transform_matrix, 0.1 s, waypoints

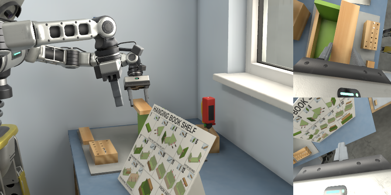R 481 -329 350, 18 0 -98, 0 -100 0, 0. L 532 318 191, 11 -51 -85, -98 -20 -1, 57. Base. Camera 550 -1457 613, 1 98 -22, 100 -1 -3
right matrix: 0.985 -0.003 0.175 0.481 -0.002 -1.000 -0.004 -0.329 0.175 0.004 -0.985 0.350; gripper: 0.000
left matrix: 0.165 -0.980 0.112 0.532 -0.835 -0.199 -0.514 0.318 0.526 -0.009 -0.851 0.191; gripper: 0.057
base: 0.000 0.000 0.000

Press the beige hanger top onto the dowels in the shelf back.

right matrix: 0.985 -0.003 0.175 0.482 -0.002 -1.000 -0.004 -0.330 0.175 0.004 -0.985 0.350
left matrix: 0.161 -0.981 0.108 0.528 -0.841 -0.193 -0.505 0.319 0.516 -0.010 -0.856 0.174; gripper: 0.047
